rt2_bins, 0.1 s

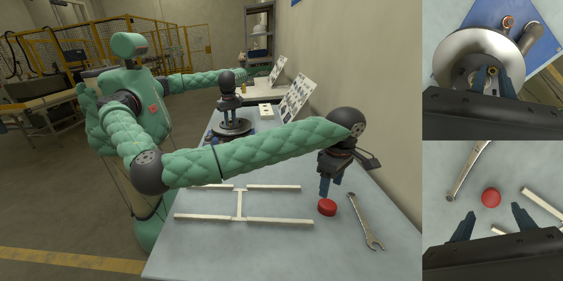R 939 -466 102, 0 0 -100, -67 -74 0, 72. L 590 -82 165, 0 0 -100, -85 -52 0, 24. Base. Camera 729 -973 535, -24 86 -45, 97 21 -12

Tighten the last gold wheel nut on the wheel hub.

0 128 128 128 128 128 128 89 128 128 128 129 127 166 199 128 128 128
